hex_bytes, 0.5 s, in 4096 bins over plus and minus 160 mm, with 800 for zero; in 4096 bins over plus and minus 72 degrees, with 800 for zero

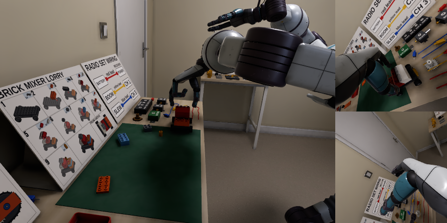R 224 -36 1108, -95 25 -17, -12 22 97, 119, tips 21 -14 152, 30 130 154, 6 130 155. L 80 302 917, -2 96 -26, 100 0 -9, 50, tips 22 -10 153, 21 -106 155, 9 -55 92. Base. Camera 414, 1 35 94, 100 -4 0

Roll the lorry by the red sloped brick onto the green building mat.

80080080080080080000080080080080080080080080080084B7FC8D57FC7FA80193C800800800800800800800800800800800800
